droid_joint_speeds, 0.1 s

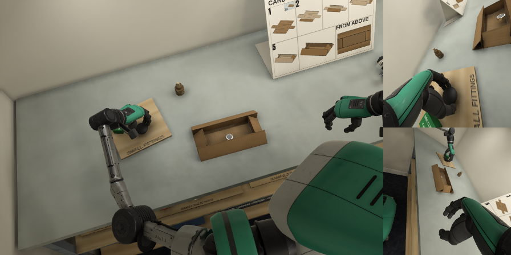R joints 130 89 -113 135 104 -60 -12, 375 -204 135, -1 0 -100, 55 83 0, 34, tips 15 23 124, 23 71 126, 6 72 126, -9 40 66, -21 39 59. L joints 51 52 -21 68 82 -79 -50, 581 419 29, 0 0 -100, -71 70 0, 41, tips 15 -17 125, 24 -73 126, 7 -73 126, -10 -41 66, -21 -39 60. Torso joints 230. Base. Camera -63 243 1082, 50 0 -87, -17 -98 -10

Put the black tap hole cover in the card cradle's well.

[0.00, 0.01, 0.00, 0.00, 0.00, 0.00, 0.00, 0.65, 0.000, 0.000, 0.000, 0.000, 0.000, 0.000, 0.000, 0.000, 0.000, 0.000, 0.000, 0.000, 0.000, 0.000, 0.000, 0.00, 0.00, 0.00, 0.01, 0.00, 0.00, 0.01, 0.82, 0.011, -0.047, -0.014, -0.002, 0.026, -0.012, 0.000, 0.017, -0.017, 0.000, 0.000, 0.000, 0.000, 0.000, 0.000, 0.000, 0.000, 0.000, 0.00]
